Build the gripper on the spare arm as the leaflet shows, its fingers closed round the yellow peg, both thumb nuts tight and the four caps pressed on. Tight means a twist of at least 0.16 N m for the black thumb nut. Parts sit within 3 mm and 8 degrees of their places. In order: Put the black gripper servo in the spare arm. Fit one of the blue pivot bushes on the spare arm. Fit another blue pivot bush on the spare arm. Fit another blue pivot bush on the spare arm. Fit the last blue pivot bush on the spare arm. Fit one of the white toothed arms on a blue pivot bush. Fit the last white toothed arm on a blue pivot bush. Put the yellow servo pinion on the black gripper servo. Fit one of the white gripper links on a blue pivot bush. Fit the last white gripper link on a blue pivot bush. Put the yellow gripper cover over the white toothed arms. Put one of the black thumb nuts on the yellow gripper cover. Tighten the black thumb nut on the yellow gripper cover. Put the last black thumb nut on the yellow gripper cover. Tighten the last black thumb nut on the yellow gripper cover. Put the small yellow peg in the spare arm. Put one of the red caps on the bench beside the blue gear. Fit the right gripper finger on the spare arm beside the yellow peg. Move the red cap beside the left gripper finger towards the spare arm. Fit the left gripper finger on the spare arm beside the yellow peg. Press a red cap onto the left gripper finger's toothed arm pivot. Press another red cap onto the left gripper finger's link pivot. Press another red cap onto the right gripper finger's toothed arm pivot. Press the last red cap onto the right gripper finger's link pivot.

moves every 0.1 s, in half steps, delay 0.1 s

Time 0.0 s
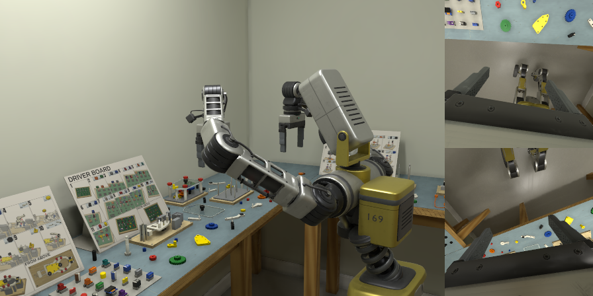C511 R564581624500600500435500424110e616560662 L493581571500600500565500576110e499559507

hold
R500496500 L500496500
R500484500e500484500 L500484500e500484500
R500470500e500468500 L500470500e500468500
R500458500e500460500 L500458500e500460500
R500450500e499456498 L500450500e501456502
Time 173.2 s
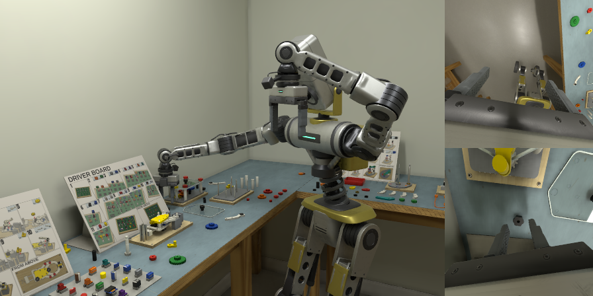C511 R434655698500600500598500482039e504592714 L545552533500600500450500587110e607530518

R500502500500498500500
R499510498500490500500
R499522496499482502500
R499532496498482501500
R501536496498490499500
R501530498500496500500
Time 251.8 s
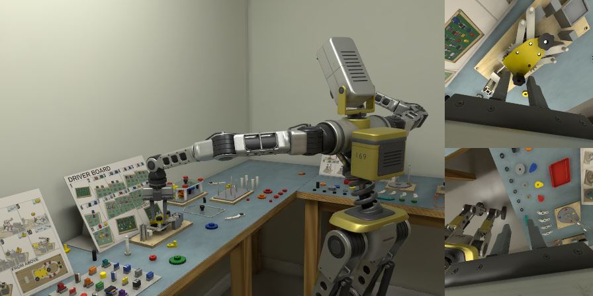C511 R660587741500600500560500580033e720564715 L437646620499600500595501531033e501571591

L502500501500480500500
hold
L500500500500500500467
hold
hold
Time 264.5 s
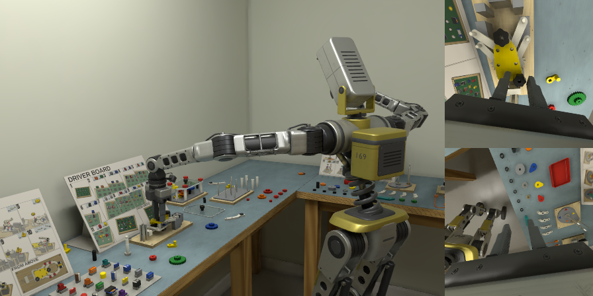C511 R660587741500600500560500580033e720564715 L437646620499600501586501449033e501572591

L500502500500396500500
L499502502500396500500
L499500502500402500500
L500500500500440500500
L500500500500480500500
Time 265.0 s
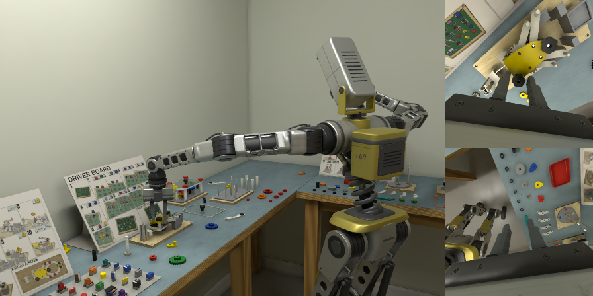C511 R660587741500600500560500580033e720564715 L437647621499600500596501530033e501572591

hold
L500500500500500500467
hold
hold
hold
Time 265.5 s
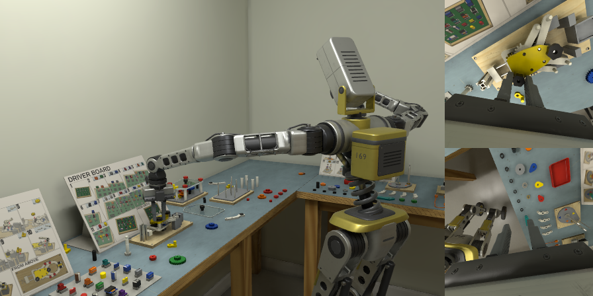C511 R660587741500600500560500580033e720564715 L437647621499600500594501533023e501572591

L500500500500508500500
L501500498500544500500
L501500498500584500500e498496499
L501500498500602500500
L499500498500604500500
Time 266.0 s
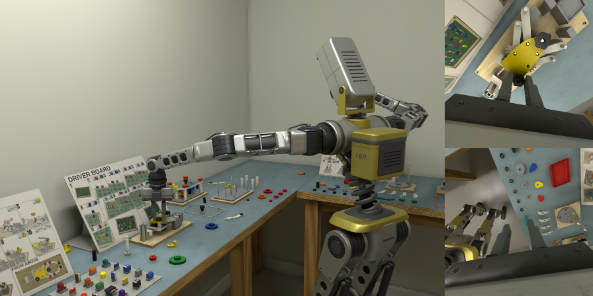C511 R660587741500600500560500580033e720564715 L437647621499600501596501470023e501572591

L498500499498604499500
L498500499498606499500
L498498499500606500500
L498498499502604501500
L498500501502604501500
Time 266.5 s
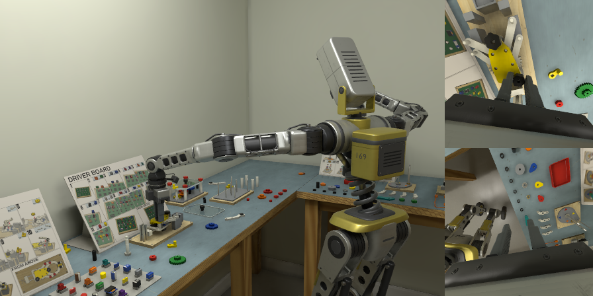C511 R660587741500600500560500580033e720564715 L438647620501600501536500407023e501573592

L498500501499604502500
L498500501501604502500
L499500502502606501500e500494500
L499498502502606501500
L499498502502604501500
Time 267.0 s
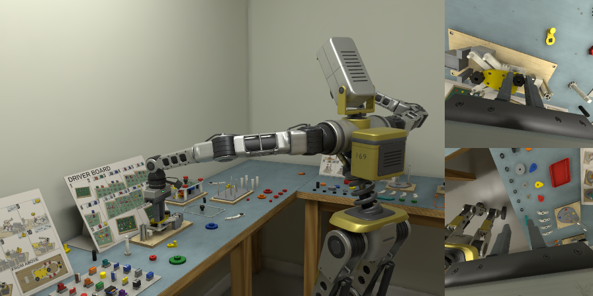C511 R660587740500600500560500580033e720564715 L438647620501600500432500426023e501573592

L499498504502604501500
L499498504500606500500
L499500502500606500500
L499500502502604501500
L501500502502604499500
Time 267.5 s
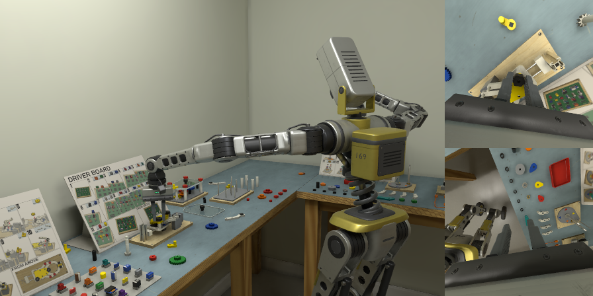C511 R660587740500600500560500580033e720564715 L437647620500600499400500507023e501574592

L501500502501606498500
L501500502500606500500
L501500502500604500500
L501502502501604498500
L502502501501606498500
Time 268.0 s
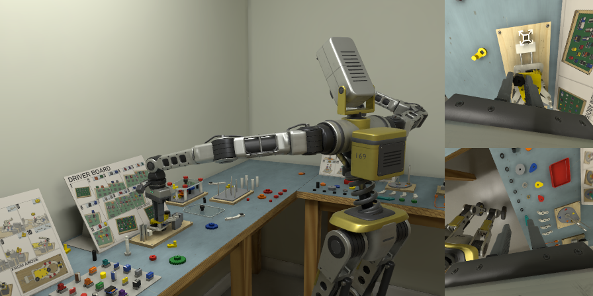C511 R660587740500600500560500580033e720564715 L437647620500600499453500588023e501574592

L504502501500606500500e499494496
L504500501498598499514
L504500501498560499510
L502500501500520500500
hold
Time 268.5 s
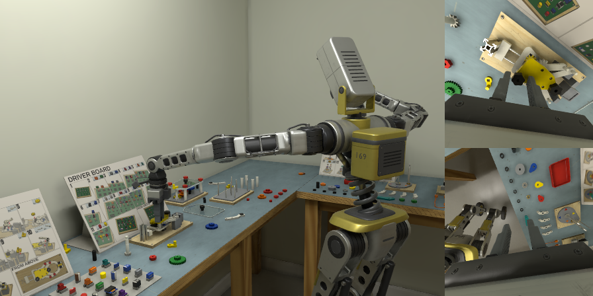C511 R660587741500600500560500580033e720564715 L438647620499600499518501598033e501574591

hold
hold
L500500500500456500500
L500500500500410500500
L500498500500396500500
L500498500500396500500
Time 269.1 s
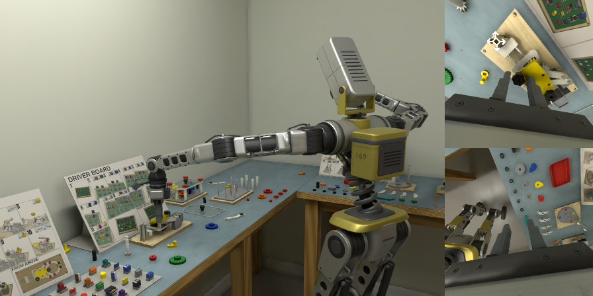C511 R660587741500600500560500580033e720564715 L438647620500600499475501597033e501574591

L500500500500394500500
L500502500500394500500
L500502500500396500500
L500500500500396500500
L500500500500396500500e499492504
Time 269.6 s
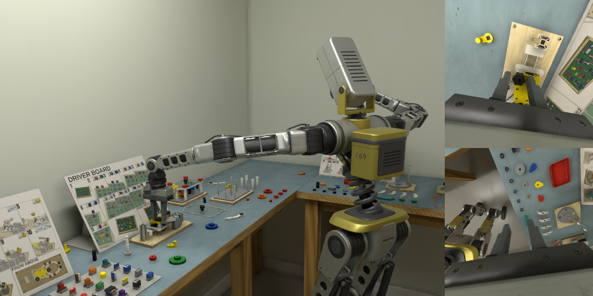C511 R660587741500600500560500580033e720564715 L438647620501600499402501521033e501574592

L500500500500396500500
L499500502502394501500
L500500500500394500500
L499500498500396500500
L500500500500396500500
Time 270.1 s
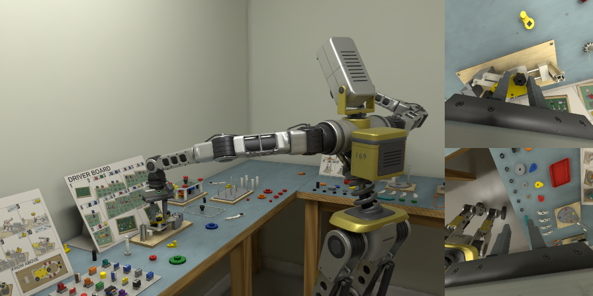C511 R660587740500600500560500580033e720564715 L438647621501600500423501436033e501573592

L500500500500394500500
L500500500500396500500
L500500500500396500500
L500500500500394500500
L500500500500394500500
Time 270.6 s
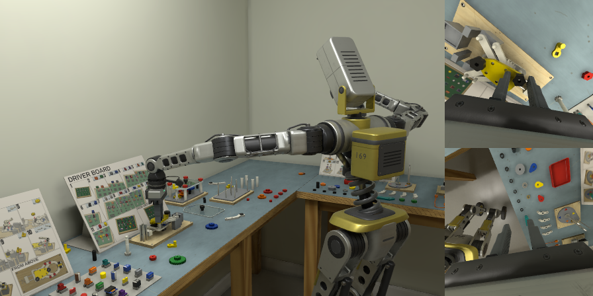C511 R660587741500600500560500580033e720564715 L437647620500600501523501403033e501573591

L500498500500396500500e498492499
L500498500500396500500
L499500502500396500500
L500502500500396500500
L500500500500396500500
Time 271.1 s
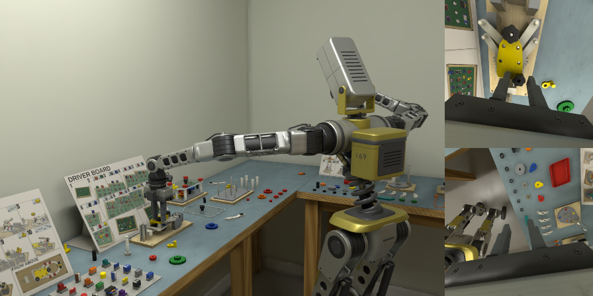C511 R660587741500600500560500580033e720564715 L437647621499600501594501467033e501572591

L501500498500394500500
L500500500501402498500
L500500500501440498500
L500500500500480500500
hold
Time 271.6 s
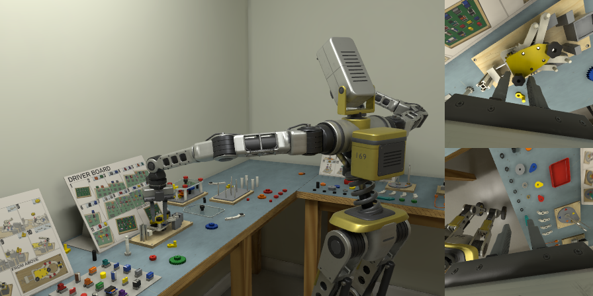C511 R660587741500600500560500580033e720564715 L437647621499600500594500533033e501572591

L500500500500500500467
hold
hold
hold
hold
hold
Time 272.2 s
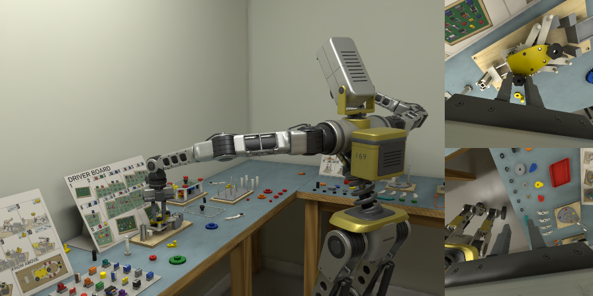C511 R660587741500600500560500580033e720564715 L437647620499600500594501534023e501572591

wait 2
L500500500500546500500
L500500500500592500500
L500500500500604500500e502496499
L500500500500606500500
L500500500500608500500
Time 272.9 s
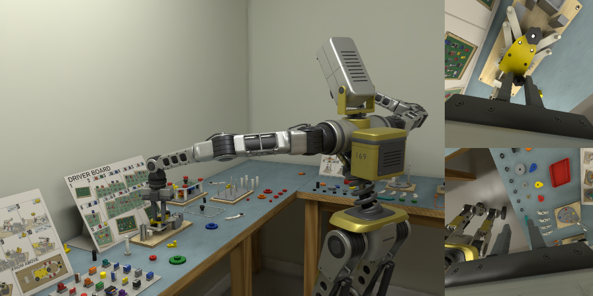C511 R660587741500600500560500580033e720564715 L437647620500600501592501460023e501572592

L500500500500606500500
L500500500500606500500
L500500500500606500500
L500500500500606500500
L500500500500608500500
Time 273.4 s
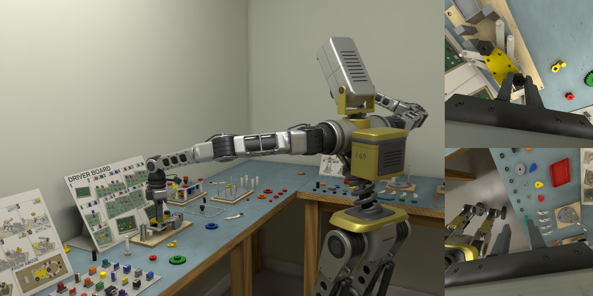C511 R660587740500600500560500580033e720564715 L438647620501600501504501400023e501573592

L500500500500608500500
L499500502500606500500
L499500502500606500500e498496506
L499500502500602500500
L499500502500580500500
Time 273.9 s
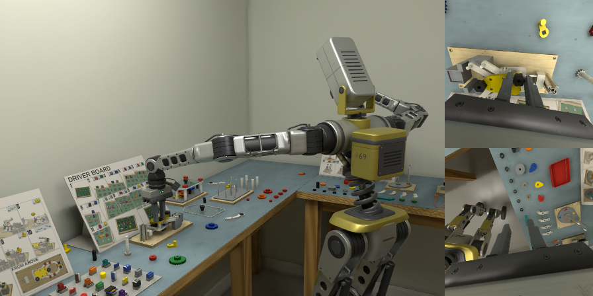C511 R660587740500600500560500580033e720564715 L437647620501600500419501441023e501573592

L499500502502558501500
L499500502502546501500
L499500502500544500500
L499500502500544500500
L499500502500544500500
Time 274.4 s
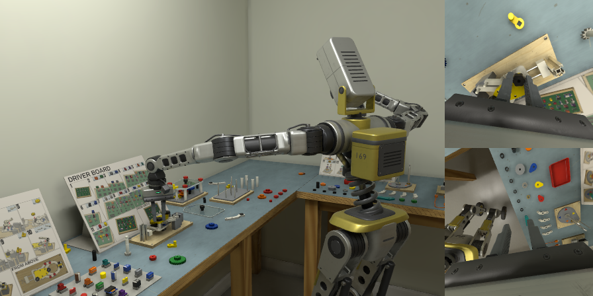C511 R660587740500600500560500580033e720564715 L437647620501600499402501483023e501574592

L501500502500544500500
L501500502502544501500
L501500502502542501500
L501500502500542500500
L501500502501544498500
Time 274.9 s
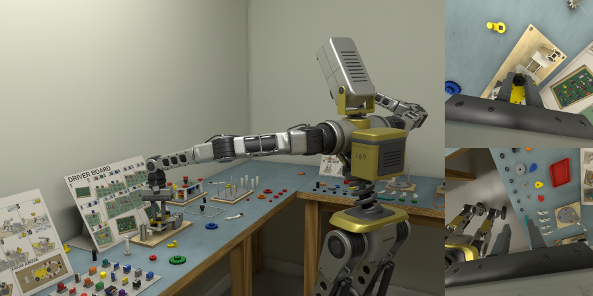C511 R660587740500600500560500580033e720564715 L437647620500600499403500524023e501574592

L501502502501544498500
L501500502500544500500
L501500502500544500500
L501500502501544498500
L501500502501544498500
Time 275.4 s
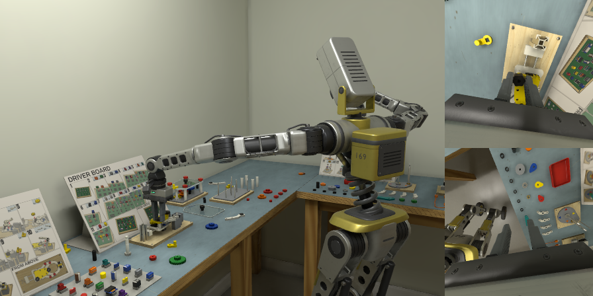C511 R660587740500600500560500580033e720564715 L437647620500600499419501559023e501574592

L503500503500544500500
L503500503500544500500
L503500503501544498500
L502500501501544498500
L501500502501544498500
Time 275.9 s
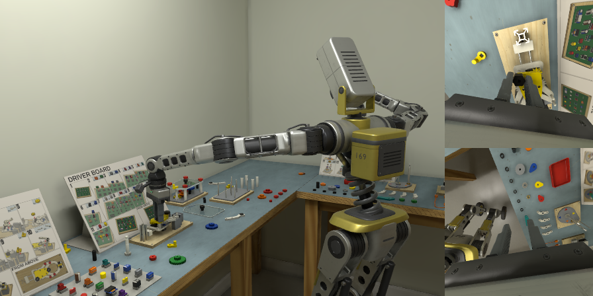C511 R660587740500600500560500580033e720564715 L437647620500600499454501589023e501574592

L502500501501544498500
L502500501500544500500e501490498
L502500501500542500500
L502500501500532500500
L502500501498520499500
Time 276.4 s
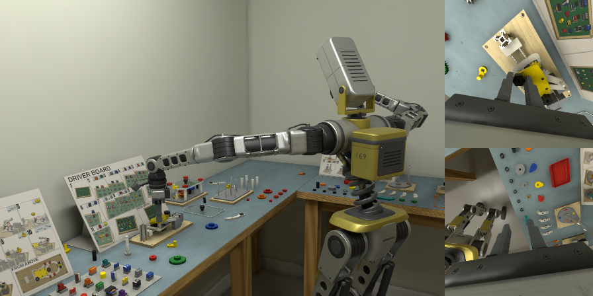C511 R660587740500600500560500580033e720564715 L437647620499600499486500599023e501573591

L502500501498516499500
L502500501501516498500
L500500500501516498500
L500500500500500500500
hold
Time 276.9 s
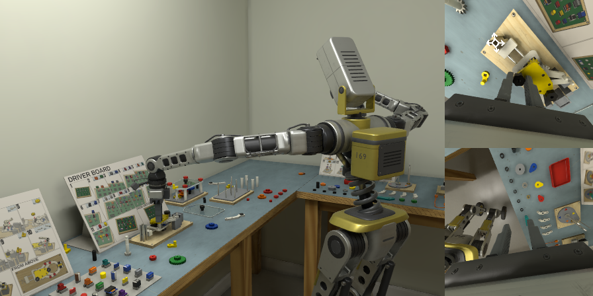C511 R660587740500600500560500580033e720564715 L437647620500600499496501600023e501574592

hold
hold
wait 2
L500500500500504500500
L502500501500508500500
L502500501500512500500
